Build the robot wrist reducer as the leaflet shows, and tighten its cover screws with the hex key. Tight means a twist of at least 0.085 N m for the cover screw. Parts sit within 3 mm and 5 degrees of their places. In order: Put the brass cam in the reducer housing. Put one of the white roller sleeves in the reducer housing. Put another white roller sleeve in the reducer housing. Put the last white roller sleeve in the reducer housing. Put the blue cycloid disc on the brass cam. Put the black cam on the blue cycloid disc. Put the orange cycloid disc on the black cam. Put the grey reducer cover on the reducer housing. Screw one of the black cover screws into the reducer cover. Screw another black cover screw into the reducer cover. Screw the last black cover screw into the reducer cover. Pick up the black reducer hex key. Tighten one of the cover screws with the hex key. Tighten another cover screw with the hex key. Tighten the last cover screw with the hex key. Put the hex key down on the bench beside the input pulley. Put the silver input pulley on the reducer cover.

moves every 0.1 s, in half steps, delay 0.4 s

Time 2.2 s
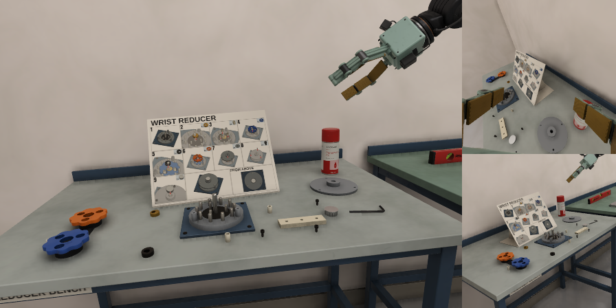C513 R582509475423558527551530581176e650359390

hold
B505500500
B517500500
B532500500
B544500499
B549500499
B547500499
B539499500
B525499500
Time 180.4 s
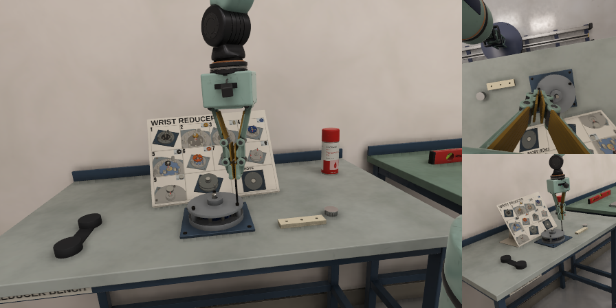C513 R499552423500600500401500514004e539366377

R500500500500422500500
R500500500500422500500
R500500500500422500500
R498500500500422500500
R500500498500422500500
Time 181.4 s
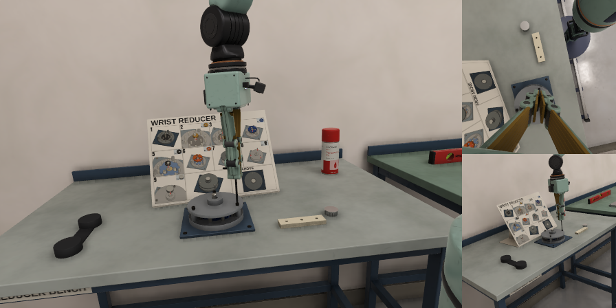C513 R499552423500600500479500402004e539366377

R500508500
R500508500
hold
hold
R500504500500534500500
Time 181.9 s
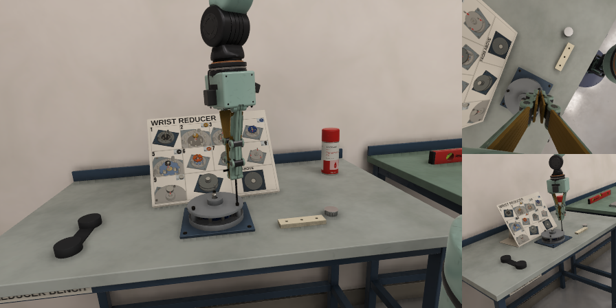C513 R499552423500600500543500410004e539366377

R500504500500568500500
R500504502500580500500
R500504500500580500500
R500504500500580500500
R500504500502582500500
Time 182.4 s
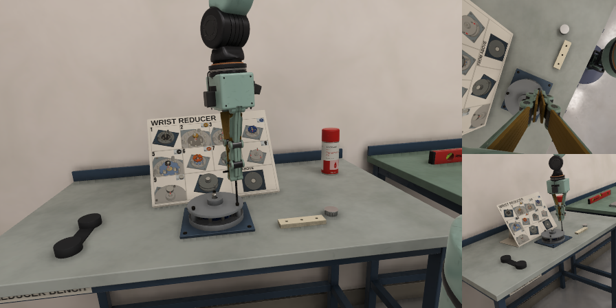C513 R498553422500600500528500404004e538367378

R502504500500582500500
R502504500500580500500
R500504500500580500500
R500504500500580500500
R500504500500580500500
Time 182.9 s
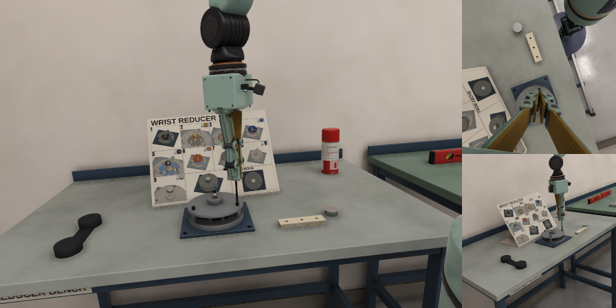C513 R498553423500600500454500411004e538367378

R502504500500582500500
R500504500500582500500
R500504500500582500500
R500504500500580500500
R502504500500580500500
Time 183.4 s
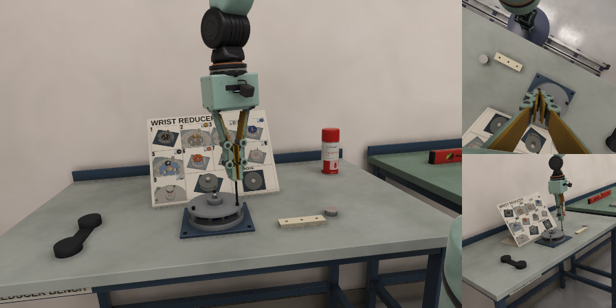C513 R499553423500600500406500466004e538367378

R500504500500580500500
R500504500500582500500
R500504498502582500500
R500504498502582500500
R500504500500580502500
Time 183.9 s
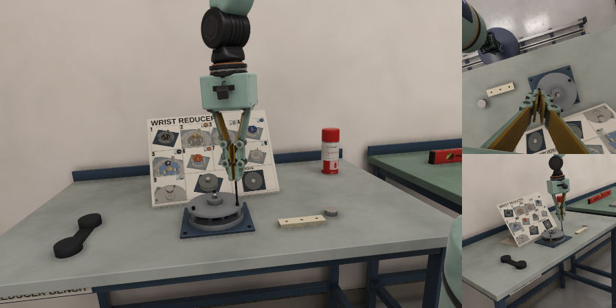C513 R499553423500600500409500540004e538367378

R500504500498580502500
R500504500498582502500
R500504500500582500500
R500504498502580500500
R500504498502580500500
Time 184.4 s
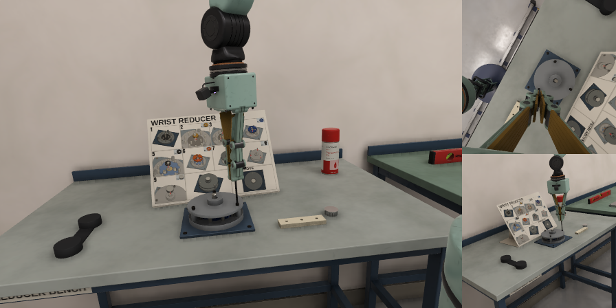C513 R499553423500600500461500592004e538367378

R500504500500580500500
R498504500498576500500
R498504500498548500500
hold
R500504500
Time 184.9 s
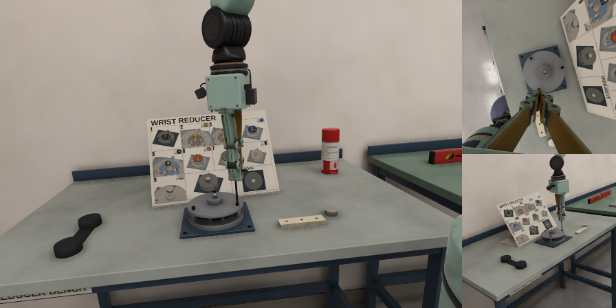C513 R499553422500600501536499593004e539366378

hold
hold
R500498500502498500500
R500494500502490500500
R500494500500462500500
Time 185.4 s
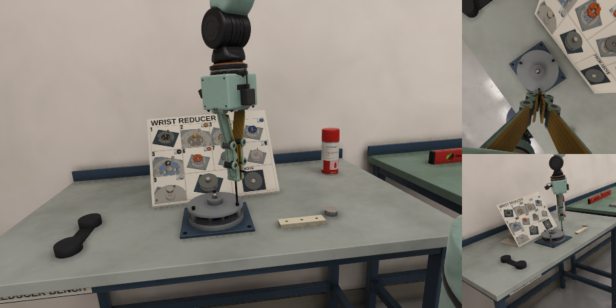C513 R499553422500600500560500580004e539367378

R500498500498434500500
R500500500498420500500
R500500502500420500500
R500500502500420500500
R500500500500420500500
